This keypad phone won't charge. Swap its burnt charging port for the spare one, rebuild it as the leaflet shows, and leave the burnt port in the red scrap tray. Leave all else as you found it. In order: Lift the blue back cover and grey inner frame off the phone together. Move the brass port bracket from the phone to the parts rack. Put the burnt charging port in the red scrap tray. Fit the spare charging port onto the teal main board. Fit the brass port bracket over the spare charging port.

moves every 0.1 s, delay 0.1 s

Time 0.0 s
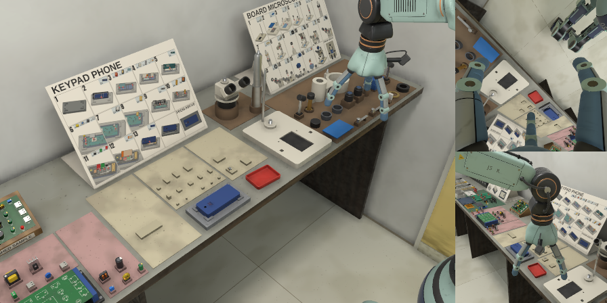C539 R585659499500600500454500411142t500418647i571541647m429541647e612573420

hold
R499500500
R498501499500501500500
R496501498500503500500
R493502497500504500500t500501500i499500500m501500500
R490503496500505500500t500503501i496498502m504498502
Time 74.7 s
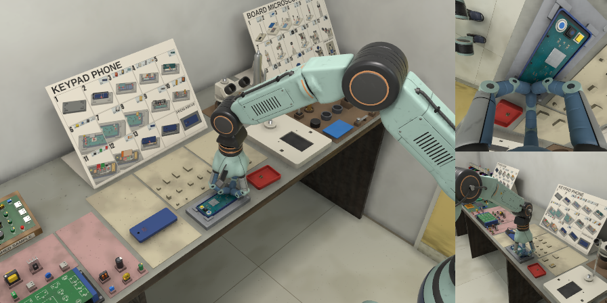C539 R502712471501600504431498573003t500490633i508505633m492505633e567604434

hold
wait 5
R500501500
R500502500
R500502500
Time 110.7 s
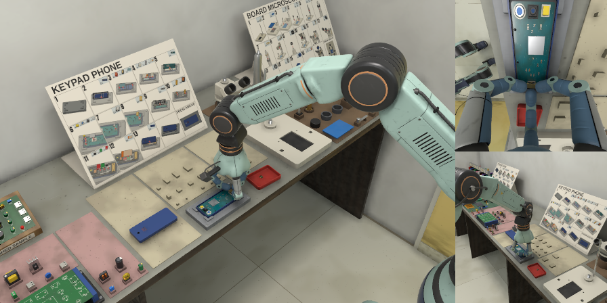C539 R504712471505600504476497597008t500484633i513509632m496502630e567605434

hold
hold
R500499500
R500498500
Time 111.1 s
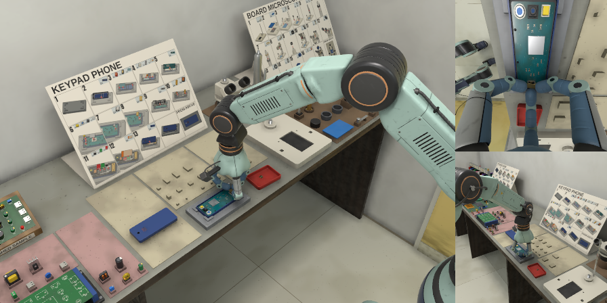C539 R504712471505600504476497597008t500484633i513509632m497502630e567605434

R500497500t500502498i498496498m499501501
R500497500
R500497500
hold
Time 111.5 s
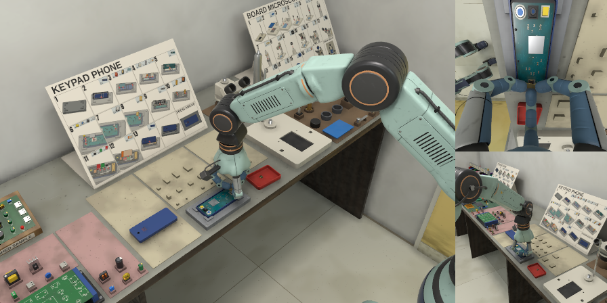C539 R504711471505600504476497597008t500484633i513509632m496502630e567604434

R500499500
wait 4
R500501500
R500502500
R500502500
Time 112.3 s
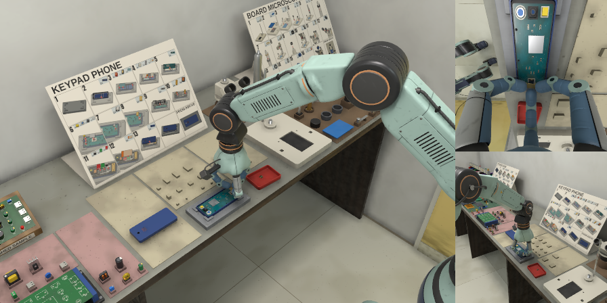C539 R504710471505600504476497597009t500484633i513508632m496502631e568604434

R500503500
R500503500
R500503500
R500503500
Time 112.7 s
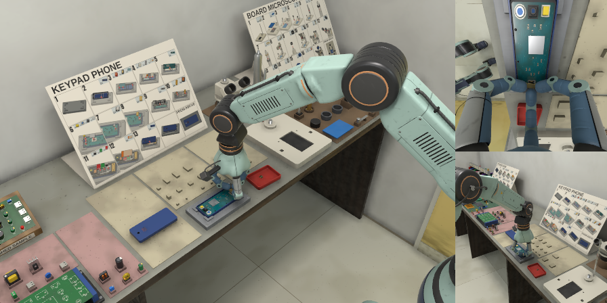C539 R504711471505600504476497597009t500484633i513508632m496502631e567605434

R500503500
Ri499496499
R501501500
R501502500
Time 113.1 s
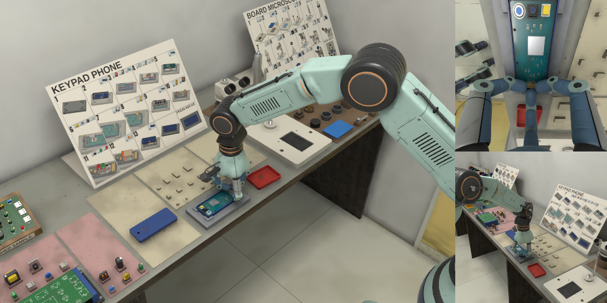C539 R504712471505600504476497597009t500484633i514509632m496502631e567605435

hold
hold
hold
Rt500504498i496495497m502499499
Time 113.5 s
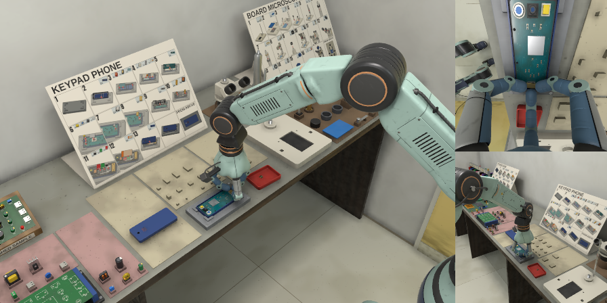C539 R504713471504600504476497597009t500484632i514509633m496502631e567605435

Rm502499498
R501502500i495494496
R501503500t500504498
R501504500
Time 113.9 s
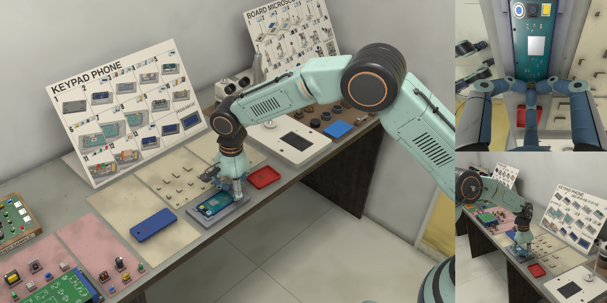C539 R504713471504600504476497597008t500484632i514509633m497502629e567605435

R500505500
R501506500
R501506500
R501506500
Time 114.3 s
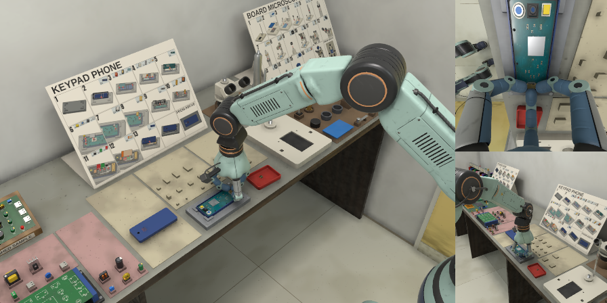C539 R504713471504600504476497597007t500484632i513509632m498502628e567605435

hold
hold
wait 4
R501505500
R501504500i497493498
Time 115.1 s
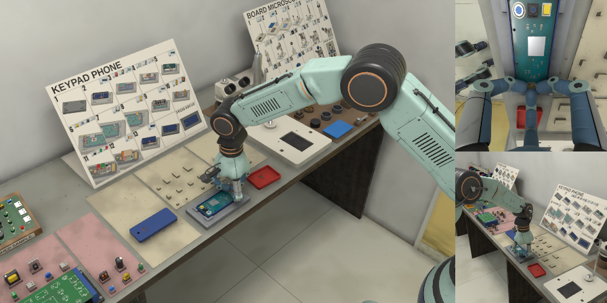C539 R504713471504600504476497597007t500484632i513509632m498501628e567605435

R501502501
Rt500503499i497495498
R501501500t500501499i499498499
Rt500499500i501501500m499501500
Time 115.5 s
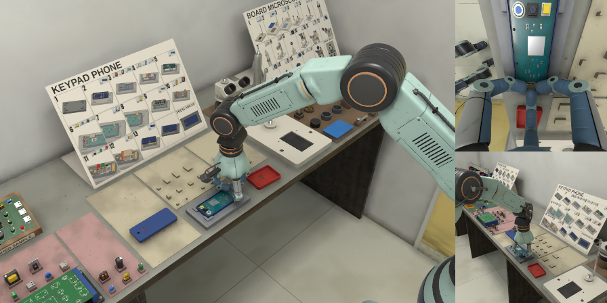C539 R504713471504600504476497597007t500484632i514509632m498502629e567605435

Rt500497500i503502500m497502500
R500501500t500495500i504503500m495503500
hold
Rt500496500
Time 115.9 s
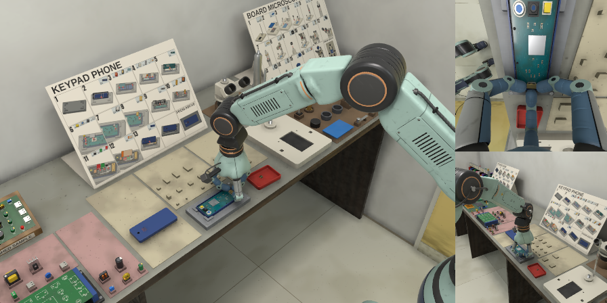C539 R504713472505600504476497597011t500482631i515510631m496503628e567605435

Rt500497501i503502501
Rt500497501i503502501
Rt500497501
Ri503502501
R499499500t500497502
R499498499i503502502
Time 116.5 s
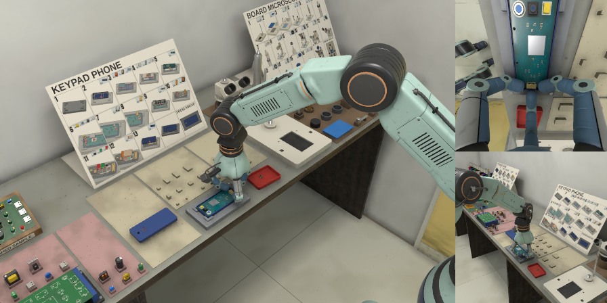C539 R504713472505600504476497597018t500479631i518511631m493505629e567605435

R499497499
R499496499t500499501i500500501
R499496500t500502500i497498500m495503501
R500497500t500504500i497497500m492504503
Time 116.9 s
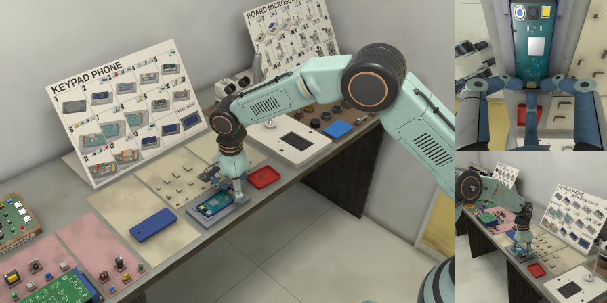C539 R503712471505600504476497597021t500477633i520513633m493505629e567605434

R500498500m492504503
Rm494503503
hold
hold
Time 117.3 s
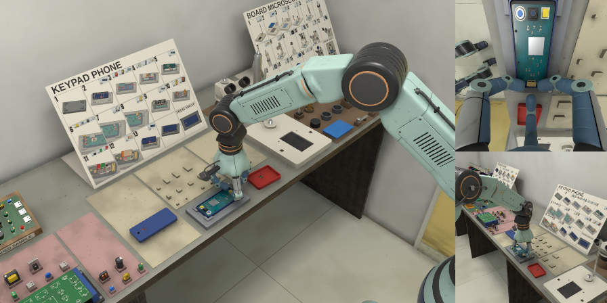C539 R503711471505600504476497597022t500480633i517510633m485509632e567605434

R499500500t500505500i496497500m504498501
hold
R499501499t500505500i496497500
Rt500504500i495497500m505497500
Rt500504500i495498500m505497500
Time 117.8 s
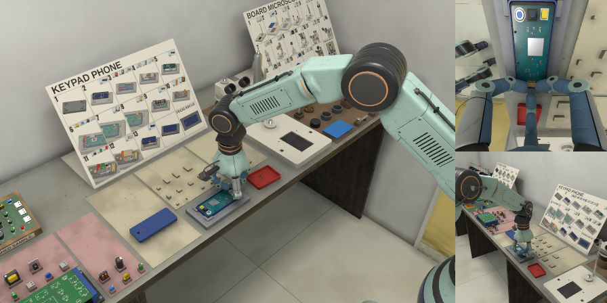C539 R503711471505600504476497597014t500485633i514508633m487507633e567605434

Rt500504500i495498500m505497500
Rt500505500i495497500m505497500
Rt500505500i495497500m505497500
Rt500505500i495497499m504498499
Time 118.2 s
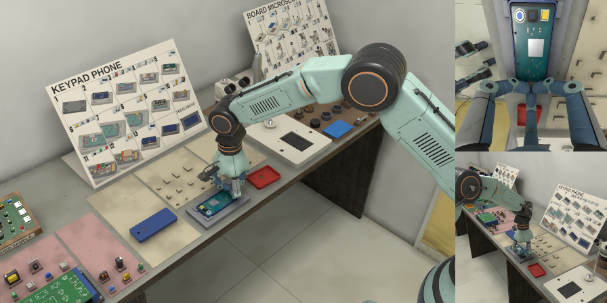C539 R503711471505600504476497597003t500490633i508505633m493504633e567605434

Rt500501499i498499498m503498498
R500501500t500504497i494496495m507496495
R500502500t500507495i491494493m510494492
R500503500t500508495i489494492m511493491
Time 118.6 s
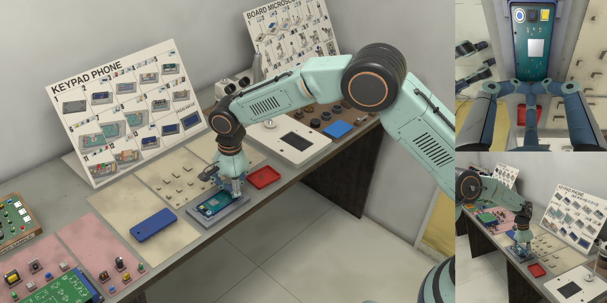C539 R503711471505600504476497597000t500492633i507504633m494503634e567605434

R500503500
R500504500m511494491
R500505500
R500506500
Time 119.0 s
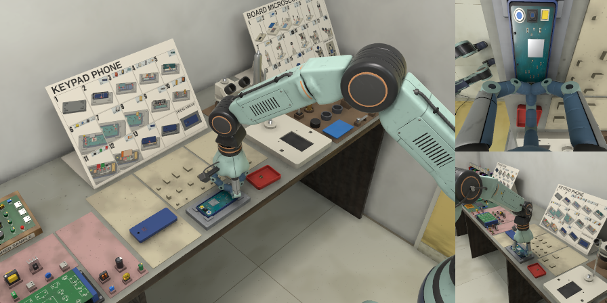C539 R503712471504600504476497597000t500493633i506504633m495503633e567605434

R500507500
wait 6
R500506500
R500504500
R500501500
R500498500499501501500
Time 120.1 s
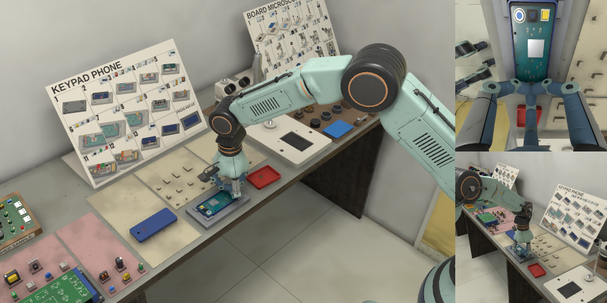C539 R503712471504600504476497597000t500493633i506504633m495503633e567605434

R500493500
R499490500
R497490499t500502497i496497495m505497495
R496492498499500501500t500492500i506502498m494503498
